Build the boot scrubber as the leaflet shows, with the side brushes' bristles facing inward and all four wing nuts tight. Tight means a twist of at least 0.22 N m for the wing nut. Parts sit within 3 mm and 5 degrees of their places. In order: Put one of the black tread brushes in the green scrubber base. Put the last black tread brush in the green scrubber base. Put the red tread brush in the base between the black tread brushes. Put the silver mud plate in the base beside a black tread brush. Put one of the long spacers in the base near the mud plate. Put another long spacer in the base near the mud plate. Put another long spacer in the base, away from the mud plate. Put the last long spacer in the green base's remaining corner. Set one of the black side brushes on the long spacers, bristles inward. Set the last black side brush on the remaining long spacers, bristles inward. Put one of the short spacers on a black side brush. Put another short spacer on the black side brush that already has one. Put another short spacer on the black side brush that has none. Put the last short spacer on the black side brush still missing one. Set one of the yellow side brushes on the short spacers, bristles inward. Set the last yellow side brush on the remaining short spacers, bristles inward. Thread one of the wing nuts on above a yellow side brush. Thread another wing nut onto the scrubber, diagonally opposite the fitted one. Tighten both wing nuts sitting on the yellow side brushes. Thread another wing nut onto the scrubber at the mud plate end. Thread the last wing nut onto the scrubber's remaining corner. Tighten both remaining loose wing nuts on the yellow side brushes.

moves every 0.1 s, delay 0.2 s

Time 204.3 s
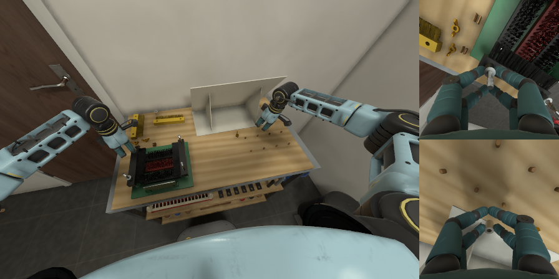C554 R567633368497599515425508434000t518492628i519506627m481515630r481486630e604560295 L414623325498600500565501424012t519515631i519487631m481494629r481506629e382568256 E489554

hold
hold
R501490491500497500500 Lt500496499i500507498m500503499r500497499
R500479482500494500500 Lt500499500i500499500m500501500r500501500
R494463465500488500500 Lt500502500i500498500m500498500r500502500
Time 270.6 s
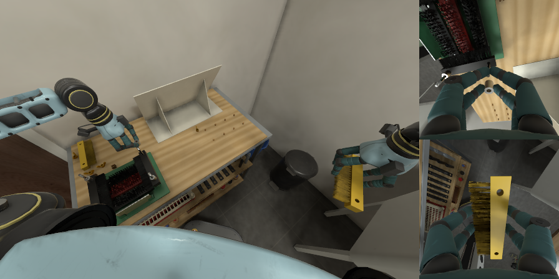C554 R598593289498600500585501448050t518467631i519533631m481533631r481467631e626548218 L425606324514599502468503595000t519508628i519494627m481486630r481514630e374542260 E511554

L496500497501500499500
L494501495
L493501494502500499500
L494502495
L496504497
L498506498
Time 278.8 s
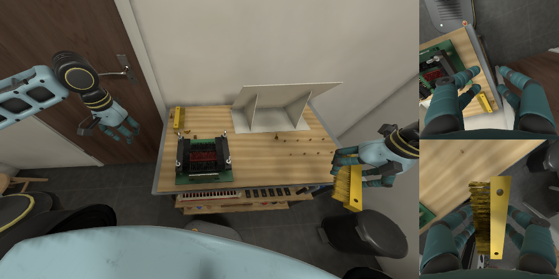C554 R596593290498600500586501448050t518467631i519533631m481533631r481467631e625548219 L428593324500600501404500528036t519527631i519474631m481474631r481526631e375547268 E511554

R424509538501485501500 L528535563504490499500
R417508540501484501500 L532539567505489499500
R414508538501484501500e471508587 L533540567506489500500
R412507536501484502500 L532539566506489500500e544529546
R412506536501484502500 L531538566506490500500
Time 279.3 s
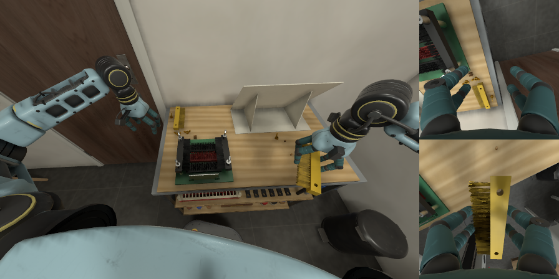C554 R572596302498600499593501463050t518467631i519533631m481533631r481467631e624551242 L437605344501600503402500518069t519543631i519458631m481458631r481542631e384559284 E511554

R413505537501483502500 L532537567507489500500
R414505539502483502500 L533537567507489500500
R414505540502483502500 L533536565507490500500
R413507540502484502500 L529535557506491501500
R414509538502484502500 L523532546506493501500
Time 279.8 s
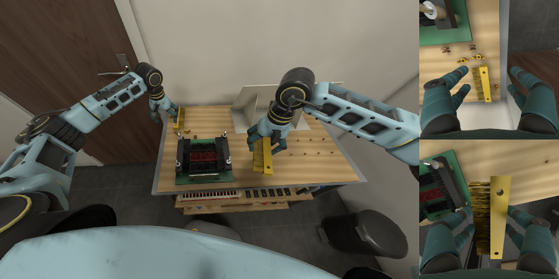C554 R539598317497600498599502484050t518467631i519533631m481533631r481467631e606553272 L449619370501600509400500503069t519543631i519457631m481457631r481543631e402569301 E511554

R422511533501486501500 L514526530
R435513527502488501500 L507519516
R456514518502492501500 L503511507
R475514509502495501500 L501505502502499500500
R490510504
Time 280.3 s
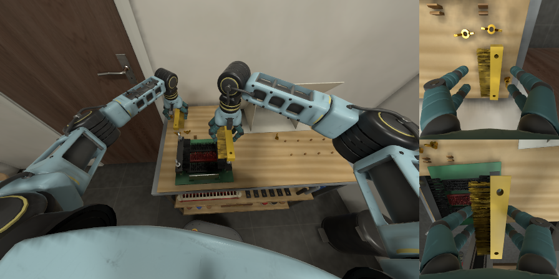C555 R510602330497600498600503503050t518467631i519533631m481533631r481467631e578554289 L456630385499599513400500496069t519543631i519457631m481457631r481543631e421572309 E511554

hold
hold
R501500499501500501500
hold
R501499499
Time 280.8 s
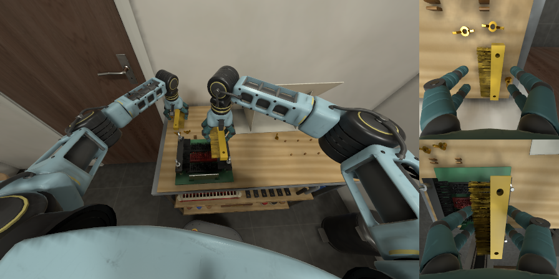C554 R505606332496600499600504506050t518467631i519533631m481533631r481467631e572555291 L456631385499599514400500496069t519543631i519457631m481457631r481543631e421572309 E511554

hold
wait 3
R502499498 L501498498
hold
hold
hold
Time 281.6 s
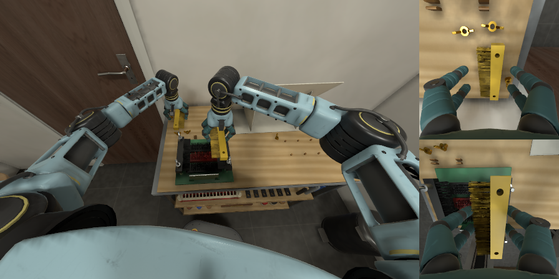C554 R506606332496600499600505506050t518467631i519533631m481533631r481467631e573555291 L456631385499599514400500495069t519543631i519457631m481457631r481543631e421572309 E511554

hold
R502500498
R505500498
R508500498499500499500
R509500498
R509500498
R508501498500500499500
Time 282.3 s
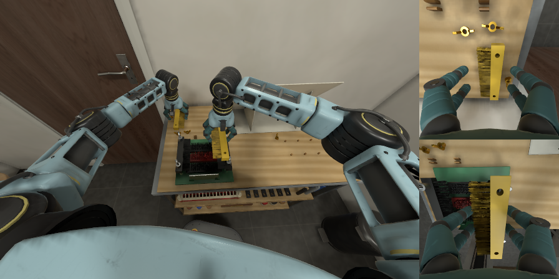C554 R507606332496600499600504506050t518467631i519533631m481533631r481467631e574555291 L456631385499599514400500495069t519543631i519457631m481457631r481543631e421572309 E511554

R508501499 L501499498
R508501499500500499500
R509501499
R509501498500499499500
R508501498
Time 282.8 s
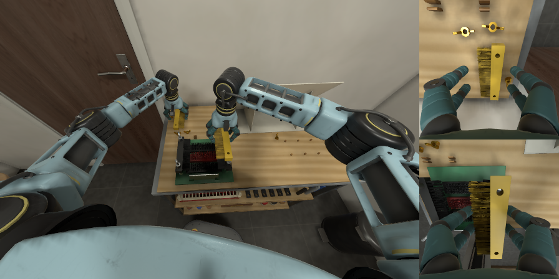C554 R510607332497600499600503506050t518467631i519533631m481533631r481467631e575555290 L456631385499599514400500495069t519543631i519457631m481457631r481543631e421572309 E511554

R506503498500500499500
R504505499
R502506499
R501507499
R501507499
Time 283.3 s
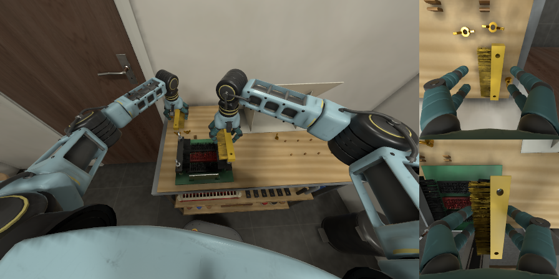C554 R512608332498600498600502506050t518467631i519533631m481533631r481467631e577556290 L456631385499599514400500495069t519543631i519457631m481457631r481543631e421572309 E511554

R501507499
R501505499
hold
hold
hold
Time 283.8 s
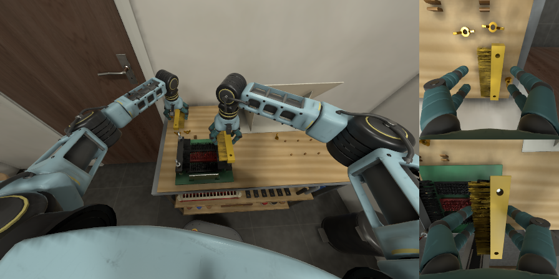C554 R512611332498600498600502506050t518467631i519533631m481533631r481467631e577557290 L456631385499599514400500495069t519543631i519457631m481457631r481543631e421572309 E511554

hold
R500500498
R499501498500500498500
R498503498
R498505498
R499506498
R500507498500500499500
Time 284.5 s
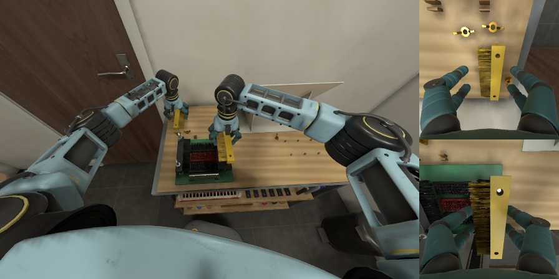C554 R512611332500600498600500506050t518467631i519533631m481533631r481467631e576557290 L456631385499599514400500495069t519543631i519457631m481457631r481543631e421572309 E511554

R500507498500500500500
R501507498500500502500
R500499499500500500500
R501499499500500501500
hold
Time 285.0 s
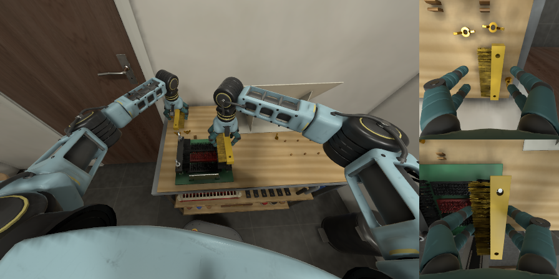C554 R512613332500600499600500506050t518467631i519533631m481533631r481467631e576558290 L456631385499599515400500495069t519543631i519457631m481457631r481543631e421572309 E511554

hold
R501499498500500501500
hold
R501499499500500501500
R501500499500500502500
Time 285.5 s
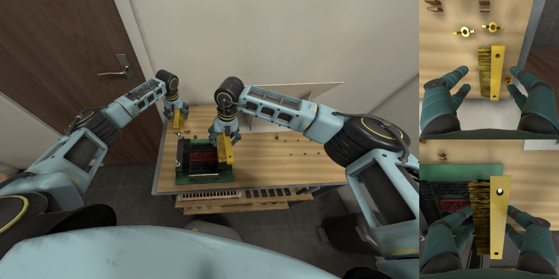C554 R512613332500600498600501506050t518467631i519533631m481533631r481467631e576558290 L456631385499599514400500495069t519543631i519457631m481457631r481543631e421572309 E511554

R501501500
hold
R500502500
R500502499
hold
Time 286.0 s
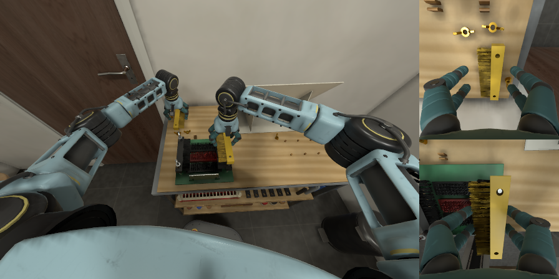C554 R512613332498600498600502506050t518467631i519533631m481533631r481467631e577558290 L456631385499599515400500495069t519543631i519457631m481457631r481543631e421572309 E511554

R501499496
R500499496
hold
hold
R500499498
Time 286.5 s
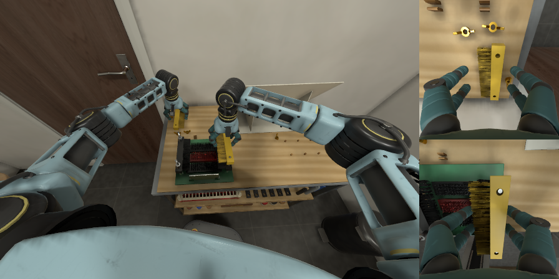C555 R512614331498600498600502506050t518467631i519533631m481533631r481467631e577558289 L456631385499599514400500495069t519543631i519457631m481457631r481543631e421572309 E511554

hold
R500499499
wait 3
R501500499
R501502499500499500500
R501505499
R502507499
R502507499
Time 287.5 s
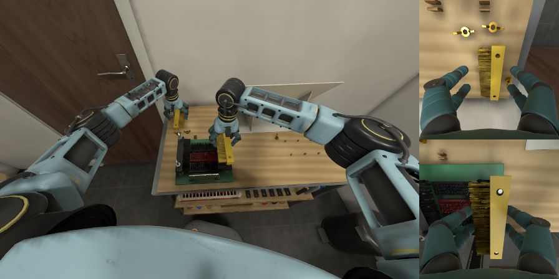C554 R512614332498600498600502506050t518467631i519533631m481533631r481467631e577558290 L456631385499599514400500495069t519543631i519457631m481457631r481543631e421572309 E511554

R502507499500500501500
R502507498
R501507498
hold
hold
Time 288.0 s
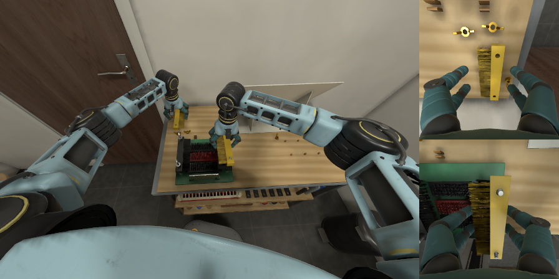C554 R512617332497600498600503507050t518467631i519533631m481533631r481467631e577560289 L456631385499599514400500495069t519543631i519457631m481457631r481543631e421572309 E511554

hold
hold
Rt500508499i500484497m500485497r500515497 L500496500t500499500m500501500r500499500
Rt500502500i500496500m500496500r500504500 L500493502t500492500i500511500m500512500r500488500
Rt500498500i500502500m500502500r500498500 L500494504t500495500i500504500m500504500r500496500
Rt500497500i500504500m500504500r500497500 L500498505t500491500i500514499m500514499r500487499
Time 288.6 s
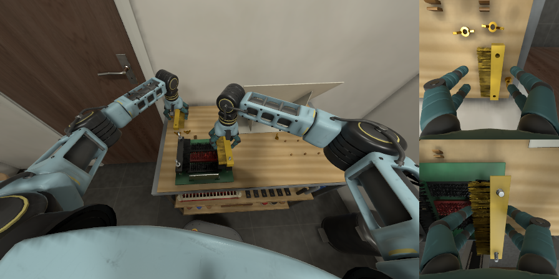C554 R512618332497600498600503507051t518466631i519533631m481533631r481466631e577560289 L456631385499599514400500496069t519542631i519457631m481458631r481542631e421572309 E511554

R501499499t500494500i500507500m500507500r500494500 L500501504t500501500i500499500m500498500r500502500
R501497499t500493500i500507500m500507500r500493500 L500503502t500501500r500502500
R501490499t500496500i500505500m500504500r500495500 Lt500503500i500495500
R502480499500502500500i500502500r500498500 Lm500497500
R509467501500512500500
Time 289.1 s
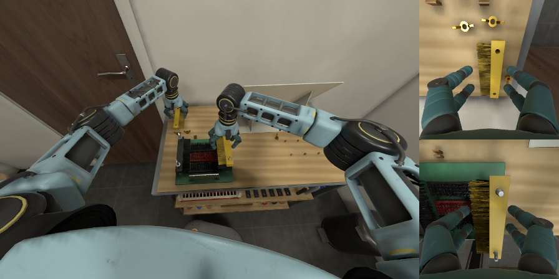C554 R512618332497600498600503507065t518459631i519540631m481540631r481460631e577560289 L456631387499599514400500496057t519537631i519464631m481464631r481536631e423571310 E511554

R520458504500525500500
R534461508500542500500
R546468512500557499500
R553476515499567499500
R556480516499571499500
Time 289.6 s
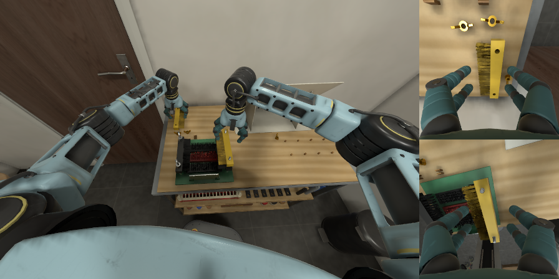C554 R518606333497600499598503479066t518459631i519541631m481541631r481459631e581556289 L456631387499599514400500496060t519538631i519462631m481462631r481537631e424572310 E511554

R557482516500573499500
R558483515500574499500
R558483515500574499500
R558482516500574499500
R557482515499574499500
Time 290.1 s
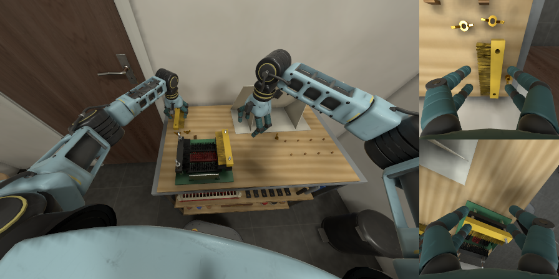C554 R540598340497600501540502409066t518459631i519541631m481541631r481459631e591552284 L456631387499599515400500496060t519538631i519462631m481462631r481537631e423572310 E511554

R556483514499574499500
R556484514499574499500
R557483514500574499500
R557484516500574500500
R557488516500573500500
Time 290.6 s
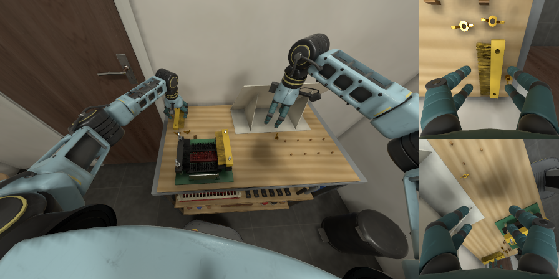C554 R562592347500600501446501416066t518459631i519541631m481541631r481459631e598550280 L456631387499599515400500496060t519538631i519462631m481462631r481537631e423572310 E511554

R555503515500570500500
R550519512500564499500
R537538509500548499500
R522552506500531499500
R510559503
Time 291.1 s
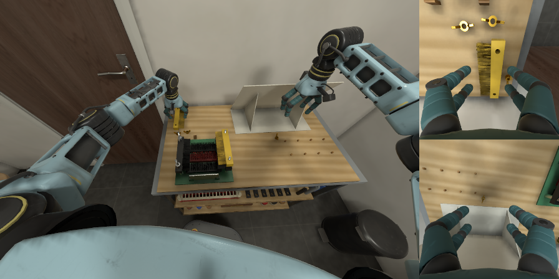C554 R583592353500600500400500492066t518459631i519541631m481541631r481459631e599548279 L456631387499599515400500495060t519538631i519462631m481462631r481537631e423572310 E511554

R502561500
R499561499
R498560498
R499555498
R500548498
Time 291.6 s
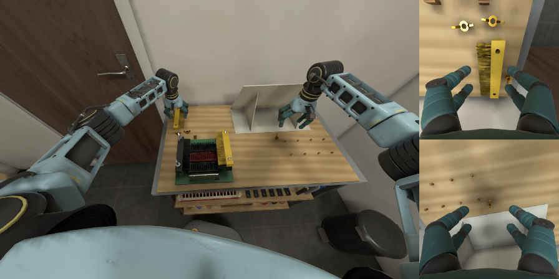C554 R587614354501600500401501512066t518459631i519541631m481541631r481459631e599557278 L456631387499599515400500495060t519538631i519462631m481462631r481537631e423572310 E511554

R499537498
R499526498
R499515498
R500507499
hold
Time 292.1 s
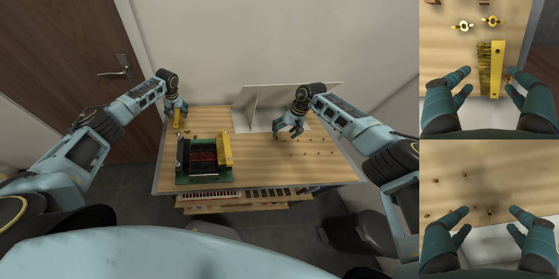C554 R587630354501600500401501512066t518459631i519541631m481541631r481459631e597564278 L456631387499599515400500495060t519538631i519462631m481462631r481537631e423572310 E511554

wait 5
R499499498
hold
hold
hold
L499502497t500505500i500495500m500495500r500506500
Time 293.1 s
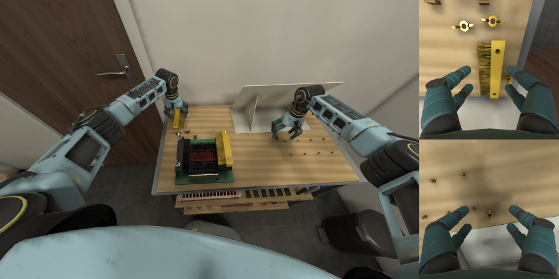C554 R587631354501600500401501512066t518459631i519541631m481541631r481459631e596565278 L456631387499599515400500495060t519538631i519462631m481462631r481537631e423572310 E511554

L499506495
L499511494r500505500
L500514493
L500516494
L500518494
L500520495
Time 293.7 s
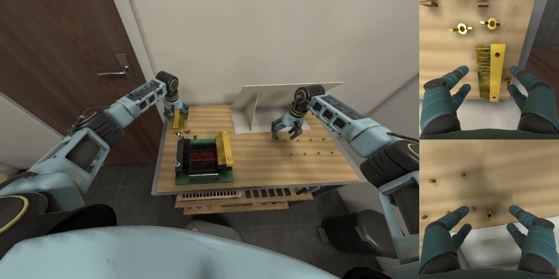C554 R587631354501600500401501512066t518459631i519541631m481541631r481459631e596565278 L455634386499599514400500495069t519542631i519458631m481458631r481543631e422573309 E511554

L500520497
L500517498
L499513498
L500508498
hold
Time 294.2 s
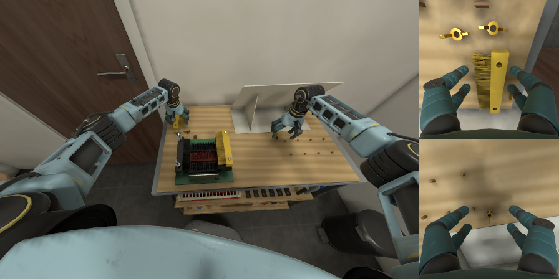C554 R587631354501600500401501512066t518459631i519541631m481541631r481459631e596565278 L455641385499599514400500495069t519543631i519457631m481457631r481543631e423576308 E511554

hold
hold
hold
Lt500494500i500506500m500506500r500494500
Lt500488500i500512500m500512500r500488500
Lt500488500m500512500
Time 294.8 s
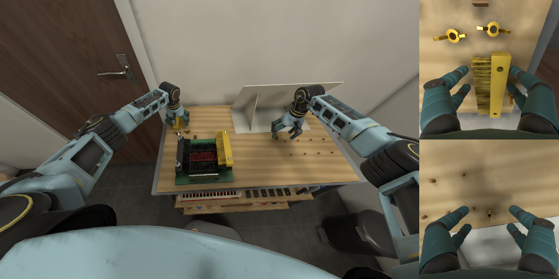C554 R587631354501600500401501512066t518459631i519541631m481541631r481459631e596565278 L455644385499599515400500496069t519543631i519457631m481457631r481543631e424577308 E511554

Lt500498500i500504500m500504500r500496500
Lt500495499i500509499m500509499r500491499
Lt500489497i500519496m500518496r500482496
L499498499t500485497i500523495m500523495r500478495
L499493498
L499488498t500487498
L500481498
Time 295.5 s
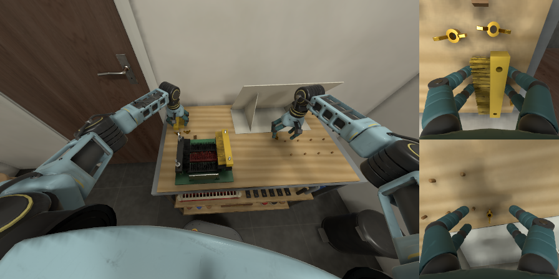C554 R587631354501600500401501512066t518459631i519541631m481541631r481459631e596565278 L455644385499599514400500496051t519533630i519466631m481466631r481533631e424577308 E511554

L500476499
L500477499
L500482499
L500489499
hold
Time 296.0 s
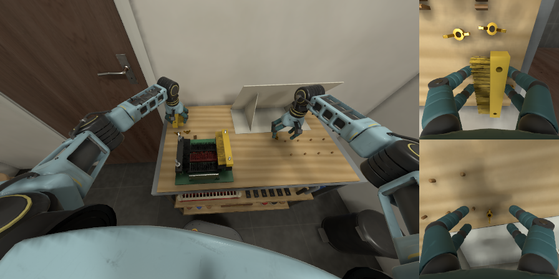C554 R587631354501600500401501512066t518459631i519541631m481541631r481459631e596565278 L455637385499599515400500495050t519533630i519466631m481467631r481533631e422575308 E511554

hold
hold
hold
R500502497t500512500i500488500m500487500r500512500
R499505495500501500500
R499509493t500512500i500488500m500488500r500512500
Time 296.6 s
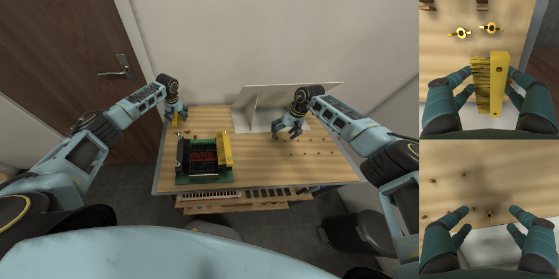C554 R587631354501600500401501512066t518459631i519541631m481541631r481459631e596565278 L455635385499599514400500495050t519533630i519466631m481467631r481533631e421574308 E511554

R499512492t500512500i500488500m500488500r500512500
R499515492501501500500t500512500i500488500m500488500r500512500
R499517493t500502499i500495499m500496499r500505499
R499519495t500511496i500482494m500482494r500518494
R499520496t500503500i500495499m500496499r500505499
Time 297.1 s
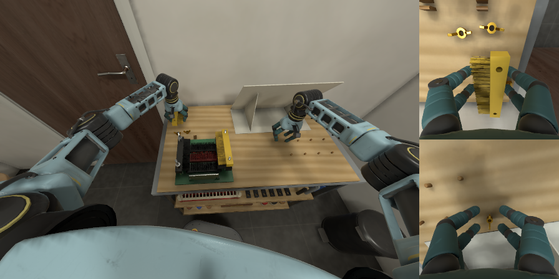C554 R586635352501600501401501513028t518479631i519523631m481522631r481477631e597566277 L455635385499599514400500495050t519533630i519466631m481467631r481533631e421574308 E511554

R499517498t500513497i500482494m500482494r500518494
R500513498t500498503i500504503m500504503r500496503
R500508499t500505499i500492498m500492498r500508498
R500504499500500500500t500495503i500508504m500509504r500492504
R500501499t500497501i500506502r500494502
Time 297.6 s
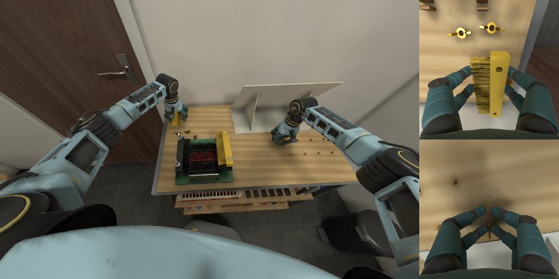C554 R586642351501600501401501513009t518486630i519511628m481511628r481489629e597569277 L455635385499599514400500495050t519533630i519466631m481467631r481533631e421574308 E511554

hold
hold
hold
Rt500505500i500496500m500495500r500504500 L502490492500498500500t500488498i500521495m500520495r500480495
L504479485500495500500t500489498i500519496m500519496r500482496
Rt500505500r500505500 L508461473500491500500t500490498i500518496m500517496r500483496
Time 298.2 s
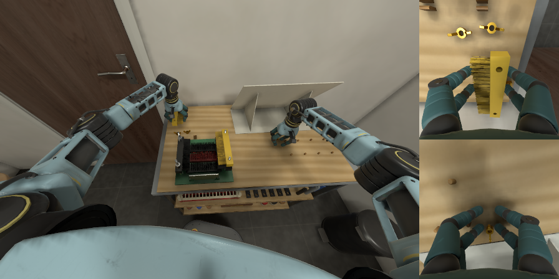C554 R586643351501600501401501513019t518483631i519517631m481518631r481483631e596570277 L455635385499599514400500495050t519533630i519466631m481467631r481533631e421574308 E511554

Rt500505500i500496500m500495500r500505500 L512447463500487500500t500491499i500517497r500484497
Rt500505500i500496500m500495500r500505500 L514436455500485500500i500516497m500516497r500485497e476485495
Rt500505500i500496500m500495500r500505500 L515430451500484500500m500515497
Rt500505500i500496500m500495500r500505500 L515428450499484500500i500515497r500485497
Rt501504500i500496500m500495500r500505500 L513430453499484500500t500491499e491479502
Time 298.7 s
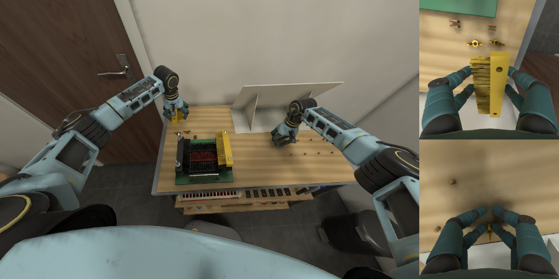C554 R586643351501600500401501513006t518490631i519512631m481511631r481489631e596570277 L459621376498599515401500484051t519533631i519466631m481467631r481534631e414572306 E511554

Ri500496500m500500499r500499500 L511442461499487500500e494477504
R500498499i500495500m500500499r500499499 L508457470499490500500e495476504
R499490498500499500500t500503498i500496498m500493497r500506497 L505474481
R499480496500494500500t500507496i500491495m500487495r500513495
R500471486500476500500t500511494i500486492m500482492r500518492
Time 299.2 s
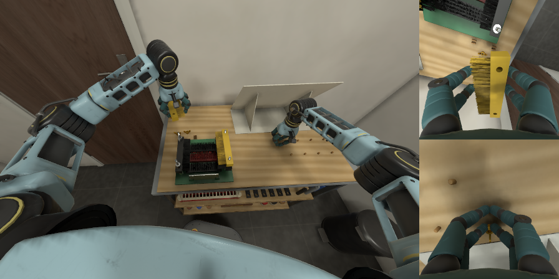C554 R586643352501600501401501513000t519494632i519508631m481509631r481490632e596570277 L464597360495599515406501466051t519533631i519466631m481467631r481534631e408564306 E511554

R503467476500456500500i500485492r500518492
R506468467500439500500
R507470462500429500500
R508473460499425500500
R507474461499423500500
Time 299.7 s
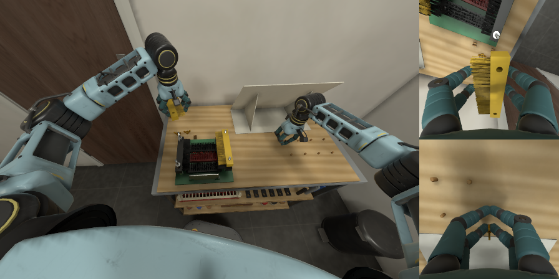C554 R587633346501600502402502478000t519496630i519507630m481507631r481493631e604566272 L464594357495599514407500463051t519533631i519466631m481467631r481534631e408562306 E511554

R507474461499423500500
R507474461499423500500
R507475461499423500500
R508475461499423500500
R508474462499423500500e516485470
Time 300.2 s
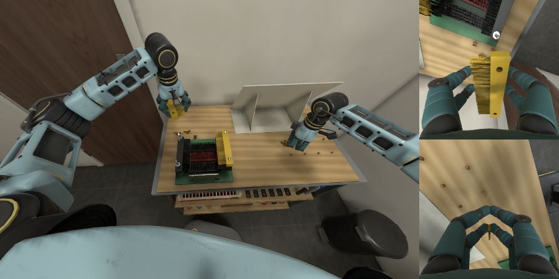C554 R589623333500600502465502406000t519496630i519507630m481507631r481493631e615560259 L464594357495599514407500463051t519533631i519466631m481467631r481534631e408562307 E511554

R508474462499423500500e515485468
R507474462499423500500e513484469
R507473462499423500500
R507473461499423500500
R507474461499423500500
